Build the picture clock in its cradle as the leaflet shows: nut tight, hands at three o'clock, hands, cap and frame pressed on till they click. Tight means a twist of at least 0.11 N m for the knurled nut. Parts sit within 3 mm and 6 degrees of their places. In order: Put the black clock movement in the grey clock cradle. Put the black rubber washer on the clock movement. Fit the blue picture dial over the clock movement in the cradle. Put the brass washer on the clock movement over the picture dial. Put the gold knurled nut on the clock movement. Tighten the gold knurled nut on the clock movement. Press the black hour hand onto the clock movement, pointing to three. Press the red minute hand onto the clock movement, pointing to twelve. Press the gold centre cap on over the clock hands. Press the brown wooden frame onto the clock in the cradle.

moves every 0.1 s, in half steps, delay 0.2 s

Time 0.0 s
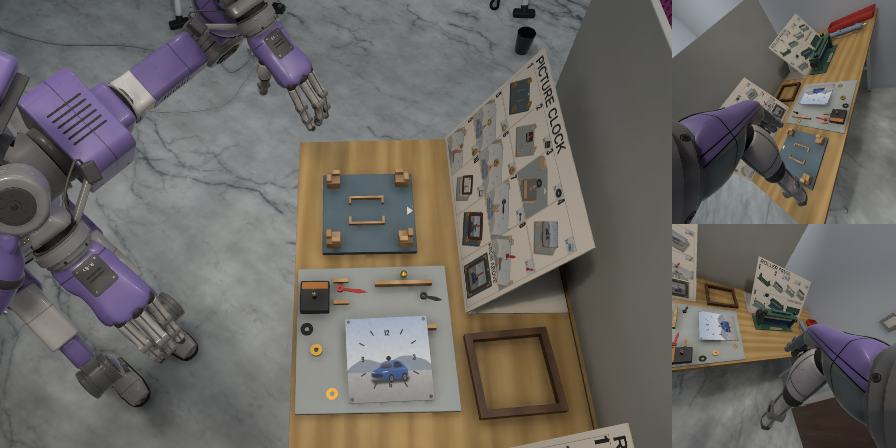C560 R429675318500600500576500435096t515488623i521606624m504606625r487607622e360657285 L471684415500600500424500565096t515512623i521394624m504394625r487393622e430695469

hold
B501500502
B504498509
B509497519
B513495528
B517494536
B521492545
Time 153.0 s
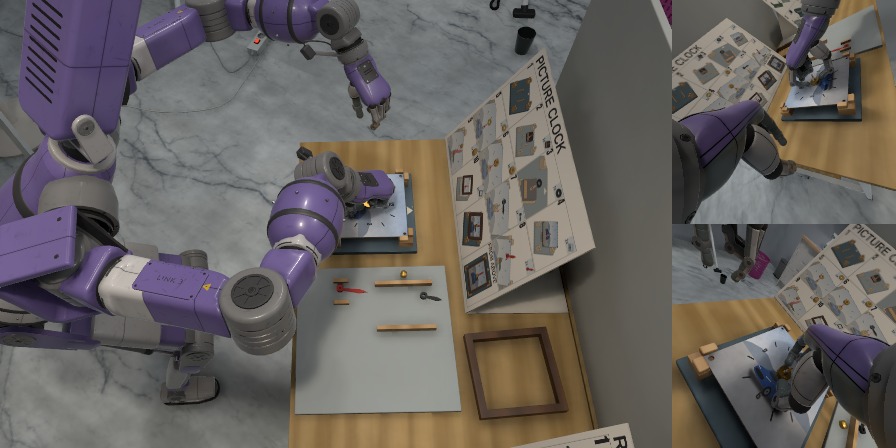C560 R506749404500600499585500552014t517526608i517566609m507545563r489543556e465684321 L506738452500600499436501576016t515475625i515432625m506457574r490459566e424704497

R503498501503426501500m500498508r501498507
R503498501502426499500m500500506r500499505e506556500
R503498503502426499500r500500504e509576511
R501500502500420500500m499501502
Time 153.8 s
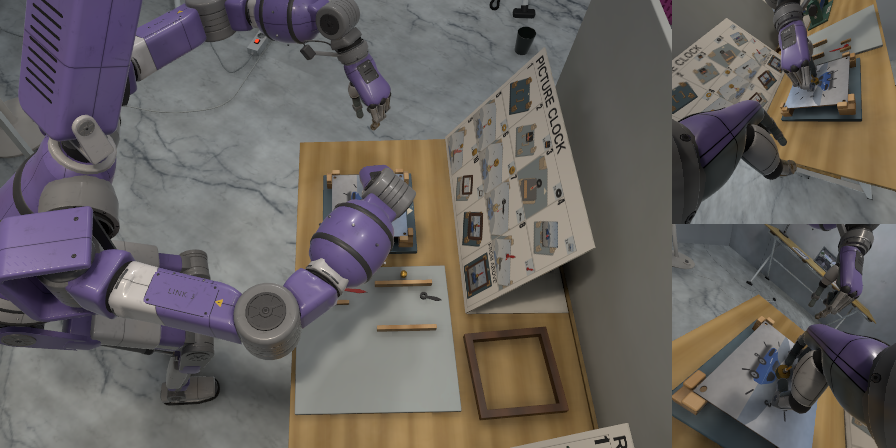C560 R507749404500600500480500598013t517528606i517566608m506544574r490540566e467699323 L505738452500600500436501576016t515475625i515432625m506457574r490459566e424704497

R497502503498408501500
R499500503497422499500
R498498501497454499500
hold
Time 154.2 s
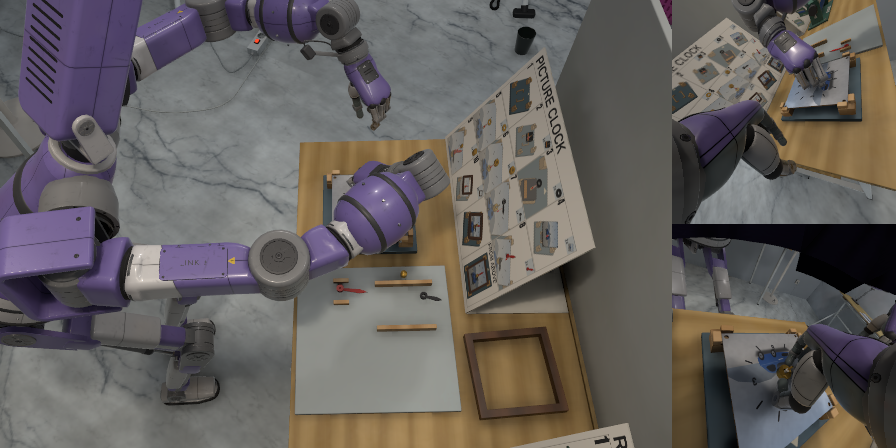C560 R506749405499600502422498563012t517528606i517566608m506543574r490540566e469701347 L506738452500600500436500576016t515475625i515432625m506457574r490459566e424704497

R501500497497498497500
hold
hold
hold
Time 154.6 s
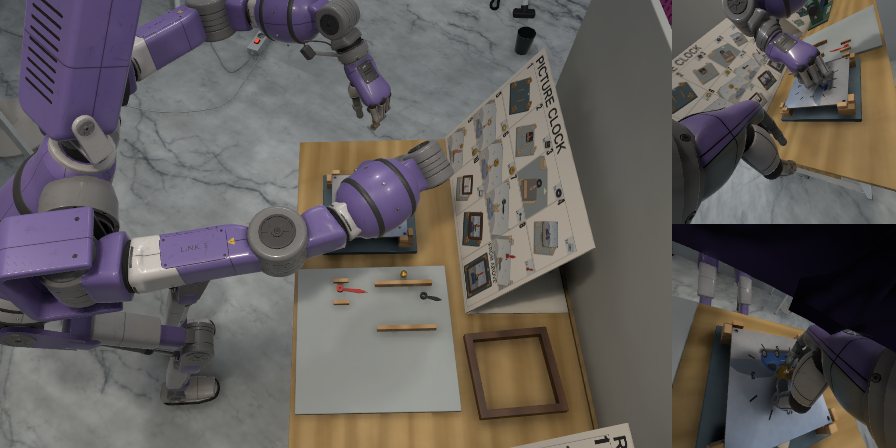C560 R506749405500600501415499552012t517528606i517566608m506543574r490540566e468700357 L506738452500600499436501576016t515475625i515432625m506457574r490459566e424704497

R502500499500514500500t500501500i500499500e504494477
R502500499500532500500t501505500i501495500
R501500497500560500500
R501502497500584500500i500495500
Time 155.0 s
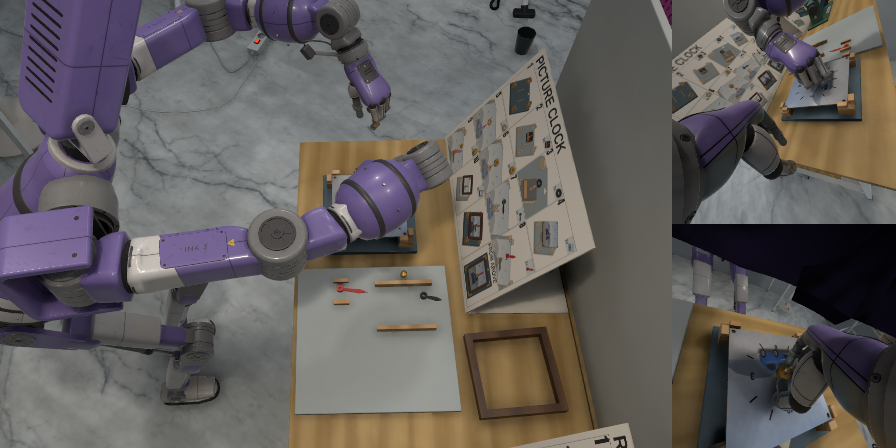C560 R506749405500600500419500558012t517528607i517566608m507543574r490540566e469699355 L506738452500600499436501576016t515475625i515432625m506457574r490459566e424704497

R501500497500596500500t500500499i500498499e490498376
R501498497502600499500t500504497i501494497m500500498r500500498
R501498497503598501500t501509495i502490494m500500497r500500497
R501498497504598500500t502510496m500500497e482466430
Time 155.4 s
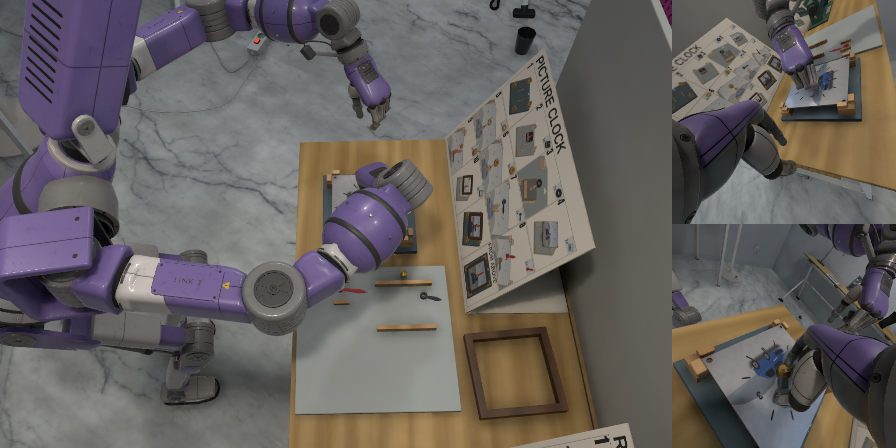C560 R507749404500600498468502595008t517530606i518563608m507543574r490540566e469700332 L505739452500600499436501576016t515475625i515432625m506457574r490459566e424704497

R501498497504590498500t502511495i502488494m500500497r500500497
R499498498502582499500m500500497r500500497
R497500499503576501500m500500497
R497500499503580501500t501511495m500500497r500500497
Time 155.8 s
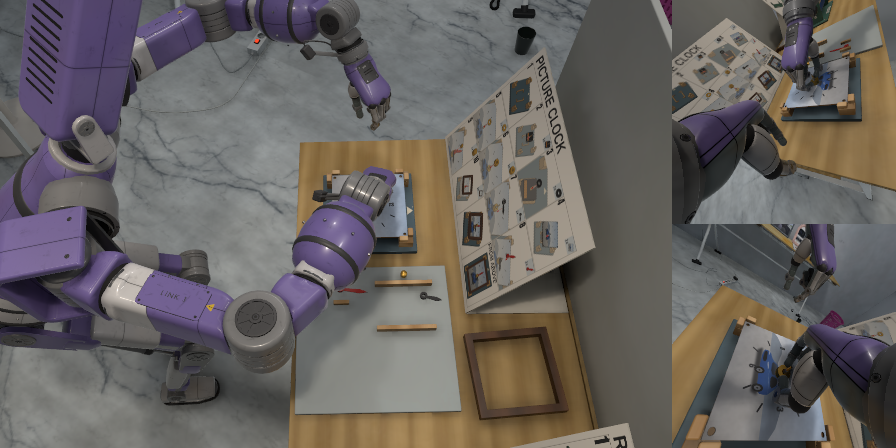C560 R507749404500600499535500594007t518531606i518562608m507543570r490540562e465693317 L505738452500600499436501576016t515475625i515432625m506457574r490459566e424704497

R497500499500582500500
R498500501500590500500m500500497r500501497
R498500501500596500500
R498500501500602500500m500500497r500501498
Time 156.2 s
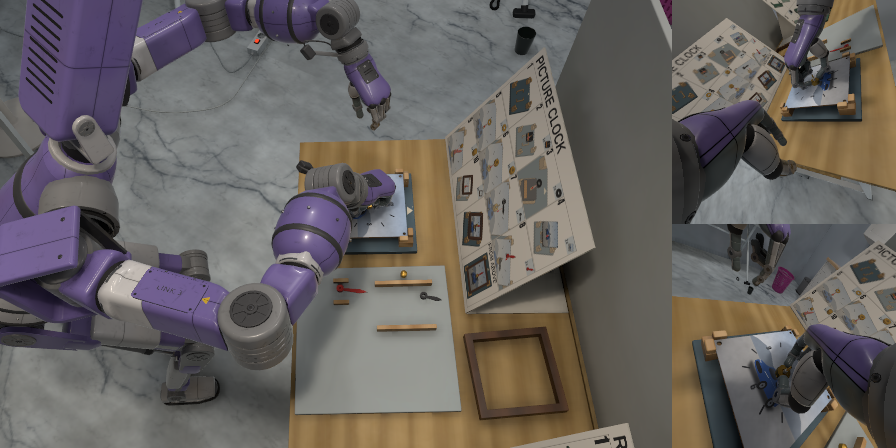C560 R506749403500600500582500558007t518531606i518562608m507544567r490540559e465687317 L506738452500600499436501576016t515475625i515432625m506457574r490459566e424704497

R498500501498602501500e518500581
R498500501498600501500
R499500503498598501500t501511495m500501499r500502499e511506595
R499500503498564501500
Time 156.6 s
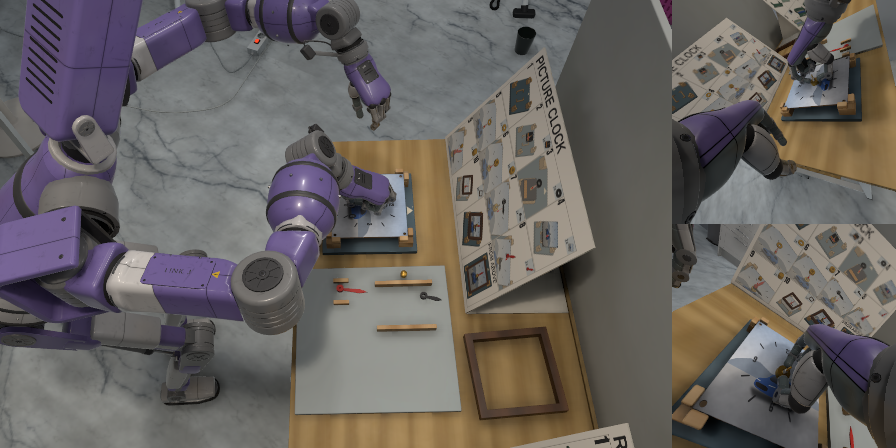C560 R506749403500600501599500487007t517531606i518562608m507544564r490542556e468687330 L505738452500600500436501576016t515475625i515432625m506457574r490459566e424704497

hold
hold
R500502500498502501500
hold
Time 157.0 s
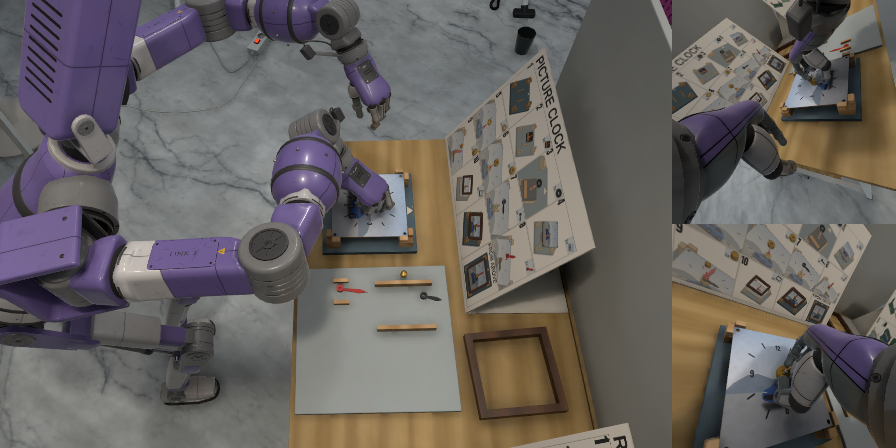C560 R506748404500600501588500452007t517531606i518562608m507544563r490543555e469688342 L505738452500600500436501576016t515475625i515432625m506457574r490459566e424704497

hold
R502502499498486501500t501508496i502491495
R503502501498468501500t501503499i501496499
R503502501499440503500t500499500i500501500e495492446
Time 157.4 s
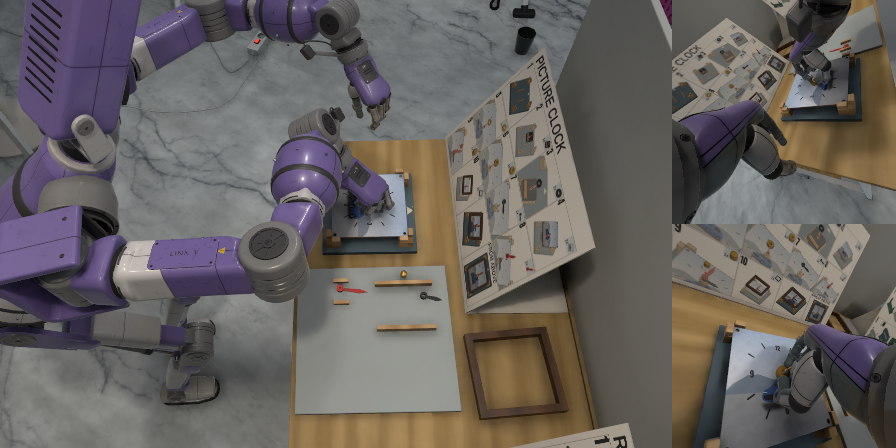C560 R505749404501600500588500453007t517531606i518562608m507544563r490543555e469688342 L505738452500600499436501576016t515475625i515432625m506457574r490459566e424704497

R504502500501414502500
R504502498501402502500t500498500i500502499e486496417
R501502497498398501500t499498500i499503500
R502502499498398501500t499497500i499503500
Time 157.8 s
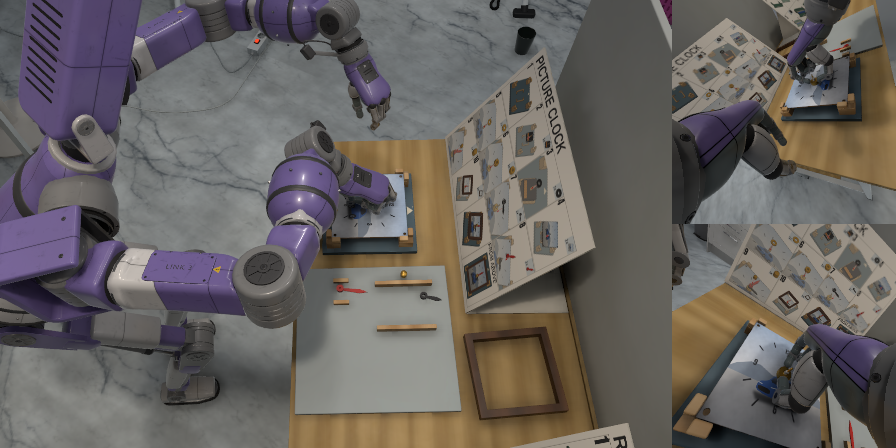C560 R506749404500600501600500500009t518530607i518563608m507544563r490543555e468687332 L505738452500600499436501576016t515475625i515432625m506457574r490459566e424704497

R502502499501402502500t499497500e484510446
R503500501503408501500t500499500i500501500m500499504r500498504e489498468
R503498501503418501500m500499506r500497506
R504496500502420499500m500500507r500497507
